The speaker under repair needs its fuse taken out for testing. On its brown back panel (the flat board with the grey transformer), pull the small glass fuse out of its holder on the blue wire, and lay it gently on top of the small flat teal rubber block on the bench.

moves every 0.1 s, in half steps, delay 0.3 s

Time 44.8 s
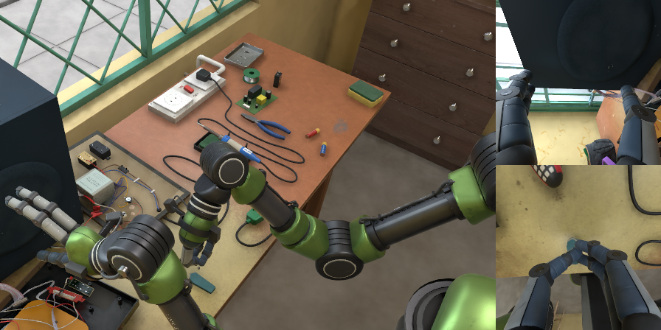C544 R495714397499600502553499585000t500497644i512504646m488502645e571713408 L427669378409509541508600496126t500575645i512426647m488426647e521718336

R506502492
R505502494
R504502495
R503502495
hold
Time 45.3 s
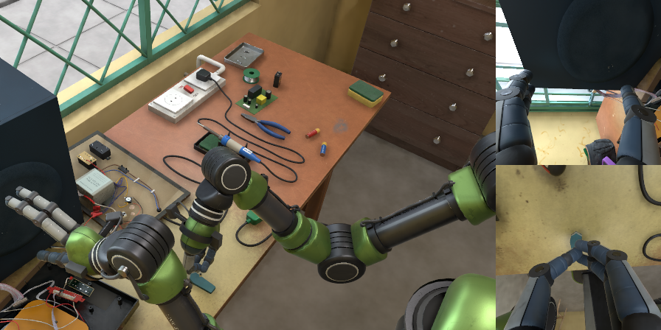C544 R496714394500600500554500584000t500497644i512504646m488502645e572714406 L427669378409509541508600496126t500575645i512426647m488426647e521718336

hold
hold
hold
hold
hold
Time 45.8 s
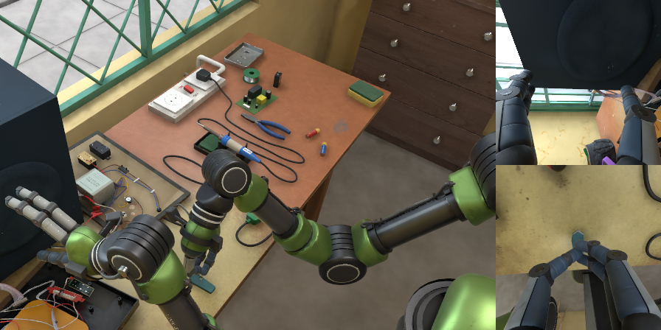C544 R496715393500600500555500584000t500497644i512504646m488502645e572714406 L427669378409509541508600496126t500575645i512426647m488426647e521718336

hold
R502500501
R502502501
hold
R503504499
R503504499
R504506500
R504508502
R503510503
R501510503
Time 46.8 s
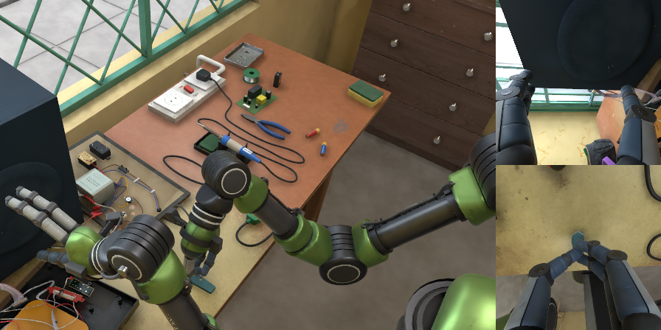C544 R496716393500600500555500584000t500497644i512504646m488502645e572715406 L427669378409509541508600496126t500575645i512426647m488426647e521718336

R501510503
R502508501
R504508502
R504508502
R504508502
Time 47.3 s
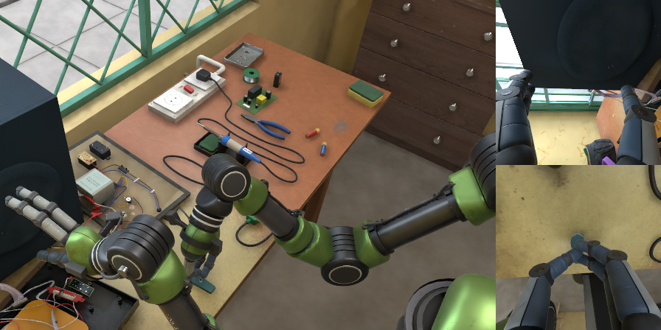C544 R496718393500600500555500584000t500497644i512504646m488502645e574716406 L427669378409509541508600496126t500575645i512426647m488426647e521718336

R503508503
R502506501
R502506501
hold
hold
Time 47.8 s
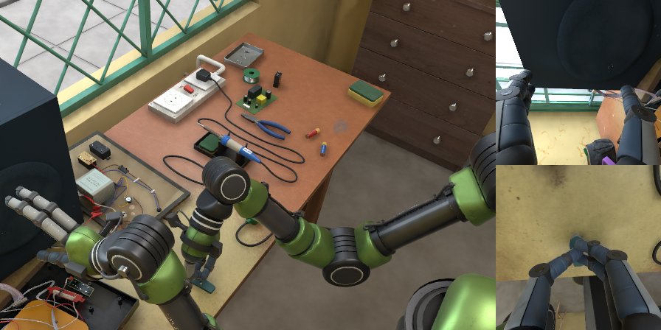C544 R496720394500600500554500584000t500497644i512504646m488502645e575717406 L427669378409509541508600496126t500575645i512426647m488426647e521718336

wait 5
R504500502
hold
hold
R502500501
hold
hold
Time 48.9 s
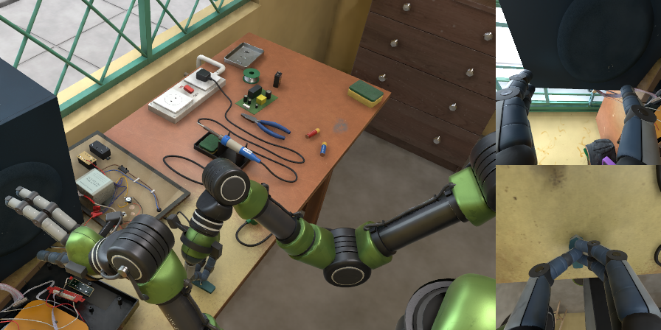C544 R496721394500600500555500584000t500497644i512504646m488502645e575717406 L427669378409509541508600496126t500575645i512426647m488426647e521718336

hold
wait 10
Rt500503499i500497499m500498499
Rt500498500i500501500m500502500
Rt500493502i500505501m500506501
Rt500492501i500506500m500507501
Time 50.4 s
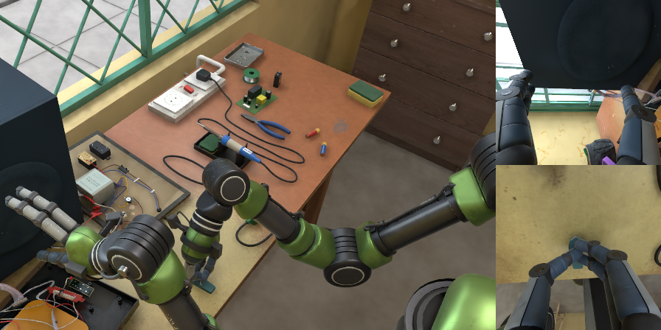C544 R496721394500600500555500584000t500497644i512504646m488502645e575717406 L427669378409509541508600496126t500575645i512426647m488426647e521718336

Rt500494501m500506501
Rt500496501
Rt500497501i500501501
Rt500497501
hold
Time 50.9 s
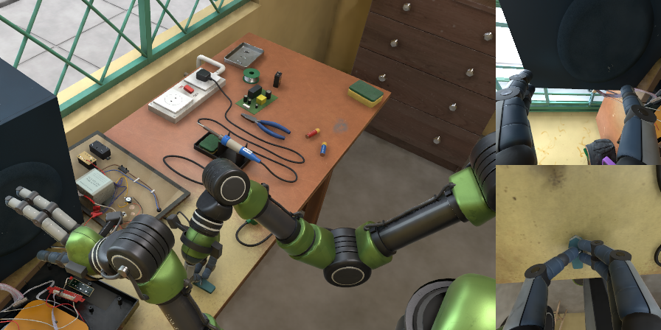C544 R496721394500600500555500584001t500491645i512509646m488509646e575717406 L427669378409509541508600496126t500575645i512426647m488426647e521718336

R502498501t500497501
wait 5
Rt500499501
R502500501
Rt500500501
hold
hold
Rt500500499
R502498501
R502496501
R502490501
R502486501
R503482499
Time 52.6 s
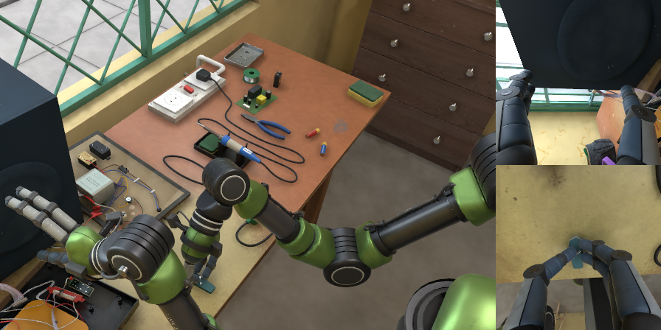C544 R496721394500600500554500584005t500488646i512510647m488510647e575717406 L427670378409509541508600496126t500575645i512426647m488426647e521718336

R503480499
R503476499501500503500
R502474501503500503500
R502472501505500504500t500496500i500505500m500504500
R504470502504500506500t500488500i500513500m500513500
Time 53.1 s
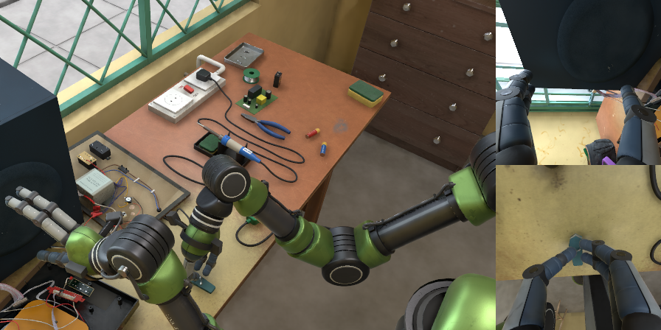C544 R496719394499600500555500584005t500488645i512510647m488510647e574716406 L427669378409509541508600496126t500575645i512426647m488426647e521718336

R504468502504500506500t500480500i500521500m500520500
R505468504504500506500t500475500i500525500m500525500
R504466506506500507500t500473500i500527500m500527500
R504464506507500510500
R503462508507500510500i500511499
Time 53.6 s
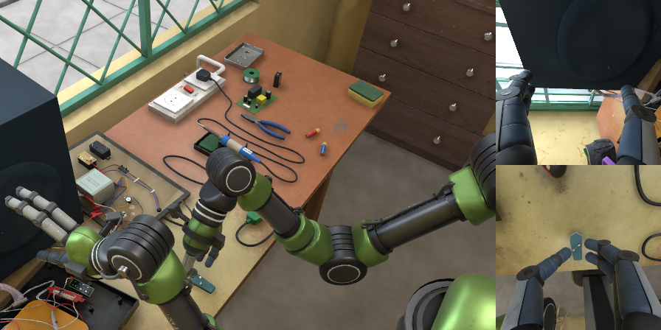C544 R496713394496600503555500584027t500477645i512521647m488521647e572715406 L427669378409509541508600496126t500575645i512426647m488426647e521718336

R505464509506500511500
R506464511508500512500t500499500
R504466515508500512500
R503466517508500510500
R505468518508500510500
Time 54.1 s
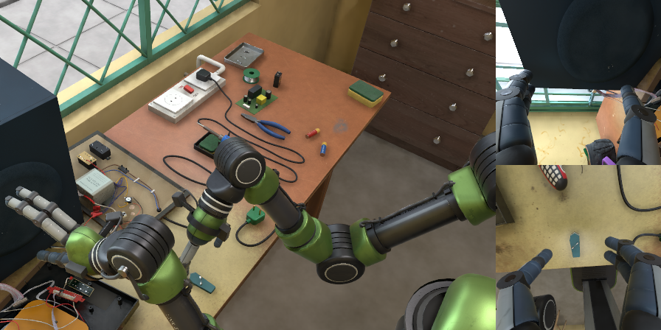C544 R496705396489599507555500584079t500451645i512547647m488547647e570713405 L427669378409509541508600496126t500575645i512426647m488426647e521718336

R505470518508500512500
R506474520508500512500
R505476522508500512500
R504478524508500510500
R505480522508500510500
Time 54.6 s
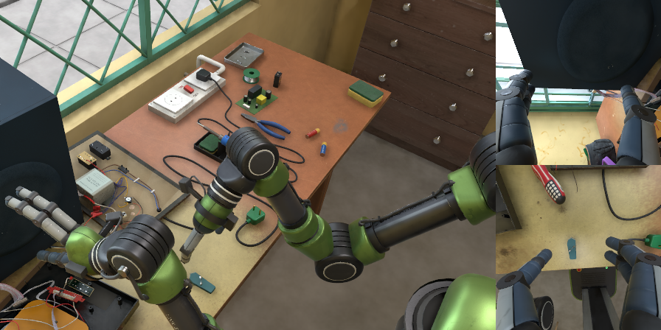C544 R496698399481597513555500584080t500451646i512548646m488547647e570712406 L427669378409509541508600496126t500575645i512426647m488426647e521718336

R503482521507500510500
R504486520505502509500
R503488517504500506500
R502490514504500506500
R504492511
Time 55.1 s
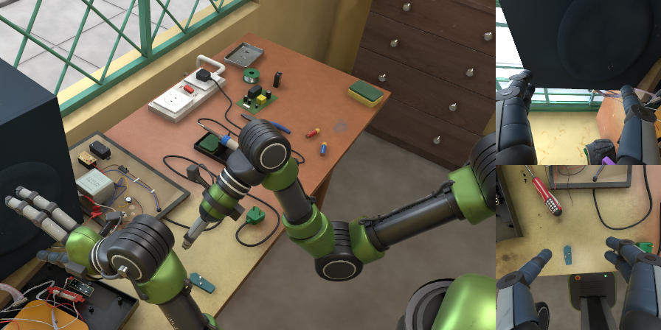C544 R497694404473594518555500584080t500451646i512548646m488547647e570712407 L427669378409509541508600496126t500575645i512426647m488426647e521718336

R503496508
hold
hold
hold
hold
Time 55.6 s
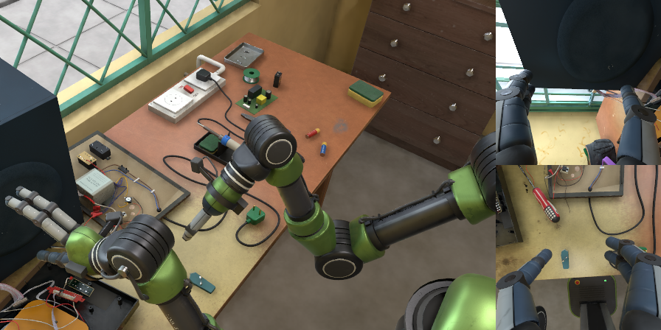C544 R497692407469593520555500584080t500451646i512548646m488547647e570713408 L427669378409509541508600496126t500575645i512426647m488426647e521718336

hold
hold
hold
hold
hold
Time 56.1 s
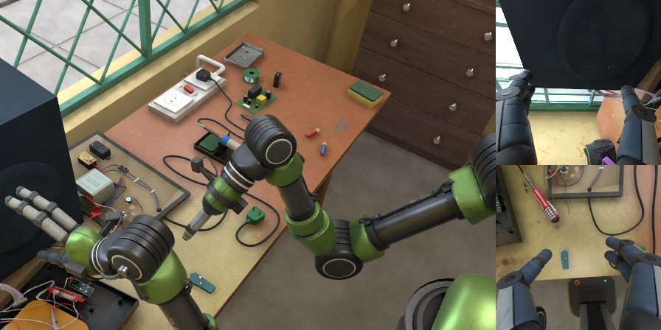C544 R497692407469593520555500584080t500451646i512548646m488547647e570713408 L427669378409509541508600496126t500575645i512426647m488426647e521718336

hold
hold
hold
hold
hold
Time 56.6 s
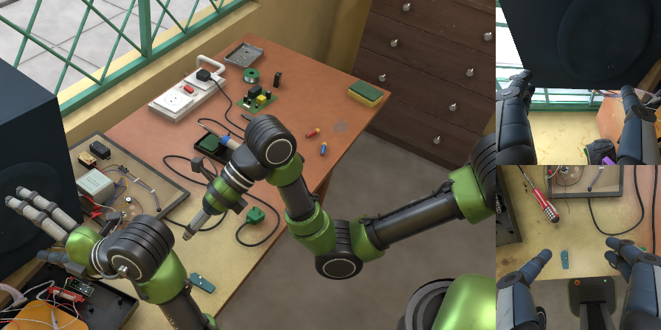C544 R497692407469593520555500584080t500451646i512548646m488547647e570713408 L427669378409509541508600496126t500575645i512426647m488426647e521718336

done
